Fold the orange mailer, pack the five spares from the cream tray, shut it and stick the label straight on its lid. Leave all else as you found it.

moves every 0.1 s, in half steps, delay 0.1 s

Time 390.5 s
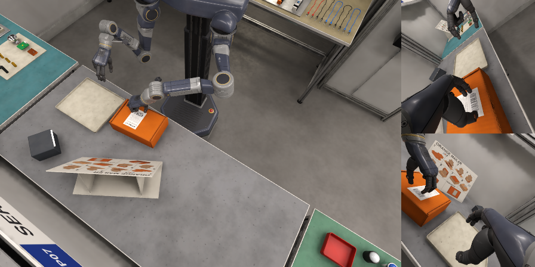C564 R385755454492596473474472408071t515504624i523589625m506589625r490540566l478539560e424778517 L435767408496599491598502479043t516482625i524425625m506425625r490460566l478461560e542701405

L600458484504482504500e598474521
L597462481504482504500e599478529
L597468481506482503500e598488536
L601474482504482501500e598494545
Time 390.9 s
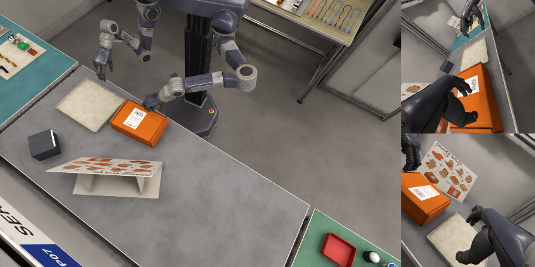C564 R386755454492596473474472408071t515504624i523589625m506589625r490540566l478539560e423778517 L457758404494600493600506493043t515482625i524425625m506425625r490460566l478461560e566696412

L603480484504482501500e594498552
L603484484503482503500e591504560
L604486482503482503500e583508566
L603486481506482503500e575512569
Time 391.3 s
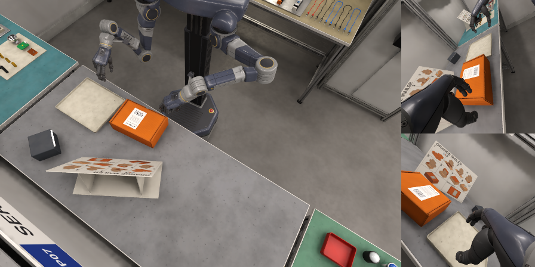C564 R386755454492596473474472408071t515504624i523589625m506589625r490540566l478539560e423778517 L480754400492600494599508507043t515482625i524425625m506425625r490460566l478461560e587696425

L603486481506482503500e566514573
L600484481504482501500e559512574
L593484485504482501500e551516572
L556490492e527510541
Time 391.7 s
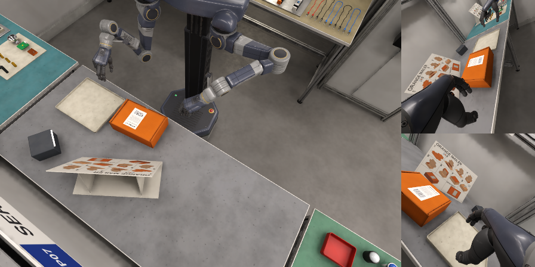C564 R386755454492596473474472408071t515504624i523589625m506589625r490540566l478539560e423778517 L500751396491600497598510520043t515482625i524425625m506425625r490460566l478461560e598699438

L518496498e505498510
Re500500500 L500500500
hold
hold
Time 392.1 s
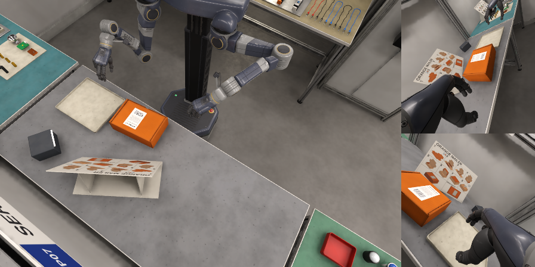C564 R386755454492596473474472408071t515504624i523589625m506589625r490540566l478539560e423778517 L507750395490600498597510524043t515482625i524425625m506425625r490460566l478461560e602699444

hold
hold
R500498503
R499498504 L499498504
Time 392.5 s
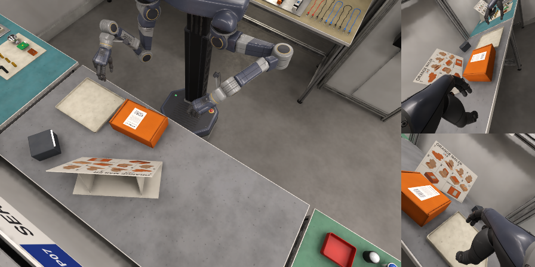C564 R386755454492596473474472408071t515504624i523589625m506589625r490540566l478539560e423778517 L507750395491600498597510524043t515482625i524425625m506425625r490460566l478461560e602699444

R499498504
hold
hold
hold
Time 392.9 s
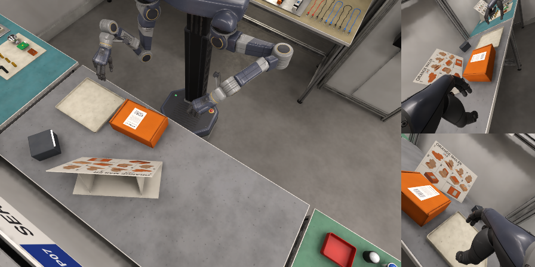C564 R386755455492596473474472408071t515504624i523589625m506589625r490540566l478539560e423778517 L507750395491600498597510524043t515482625i524425625m506425625r490460566l478461560e602699444

hold
hold
hold
hold
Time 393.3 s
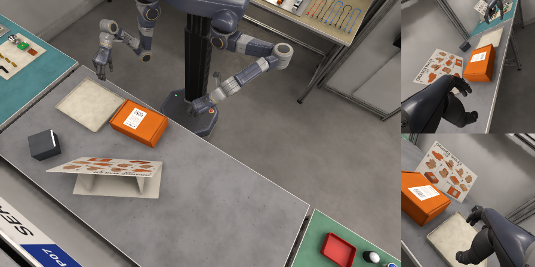C564 R386755454492596473474472408071t515504624i523589625m506589625r490540566l478539560e423778517 L507750395491600498597510524043t515482625i524425625m506425625r490460566l478461560e602699444

hold
hold
hold
hold
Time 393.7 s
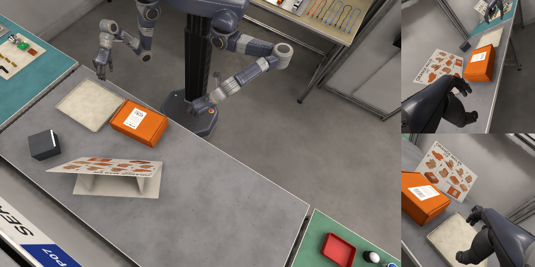C564 R386755454492596473474472408071t515504624i523589625m506589625r490540566l478539560e423778517 L507750395491600498597510524043t515482625i524425625m506425625r490460566l478461560e602699444

done
